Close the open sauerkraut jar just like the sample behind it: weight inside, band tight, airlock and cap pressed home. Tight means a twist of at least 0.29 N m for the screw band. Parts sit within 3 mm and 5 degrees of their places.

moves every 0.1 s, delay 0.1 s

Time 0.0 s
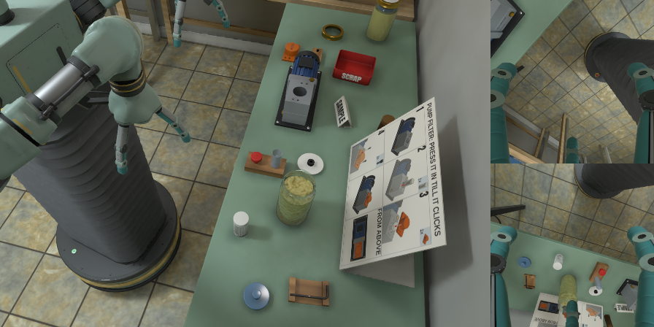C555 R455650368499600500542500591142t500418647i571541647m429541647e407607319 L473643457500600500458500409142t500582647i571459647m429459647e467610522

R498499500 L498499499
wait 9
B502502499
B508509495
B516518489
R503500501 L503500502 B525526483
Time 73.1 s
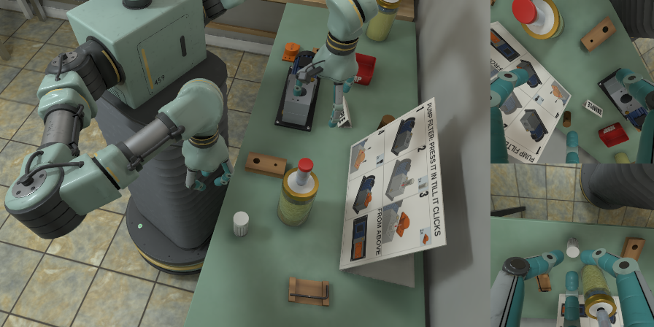C555 R487673358500600500563500578026t500479647i518510647m482510647e431624317 L553653401501600500408500539119t500568647i559466647m441466647e556596472

hold
hold
hold
hold
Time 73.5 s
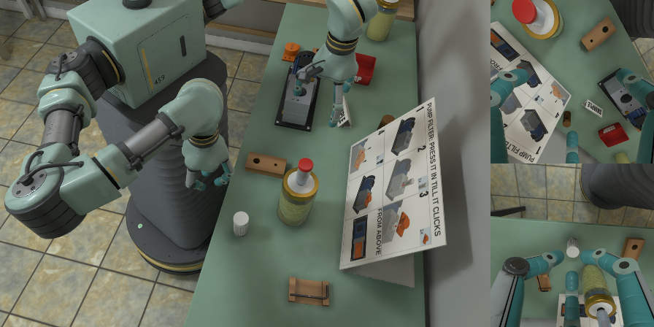C555 R487673358500600500563500578026t500479647i518510647m482510647e431624317 L553653401501600500408501539119t500568647i559466647m441466647e556596472

done
